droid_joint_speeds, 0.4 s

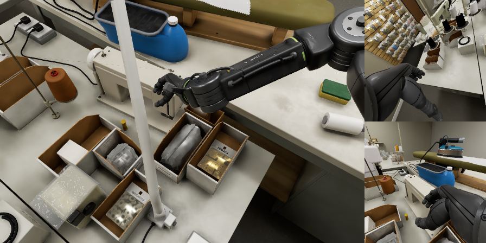R joints 49 102 -68 107 36 -58 143, 437 -623 288, 62 -7 -78, -11 -99 0, 33, tips 12 17 104, 17 63 105, 4 63 105, -10 64 102, -23 65 92. L joints 119 15 -104 91 -98 75 -102, 556 -18 435, 0 0 -100, -100 0 0, 81, tips 13 10 103, 18 -89 104, 3 -89 105, -11 -90 102, -24 -88 86. Torso joints 725. Camera 455 -185 835, -11 -53 -84, -98 17 2

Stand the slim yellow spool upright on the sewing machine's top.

[-0.01, -0.02, -0.01, 0.03, -0.06, 0.01, 0.04, 0.58, 0.000, 0.000, 0.000, 0.000, 0.000, 0.000, 0.000, 0.000, 0.000, 0.000, 0.000, 0.000, 0.000, 0.000, 0.000, 0.00, 0.00, 0.00, 0.00, 0.00, 0.00, 0.00, 0.00, 0.000, 0.000, 0.000, 0.000, 0.000, 0.000, 0.000, 0.000, 0.000, 0.000, 0.000, 0.000, 0.000, 0.000, 0.000, 0.000]
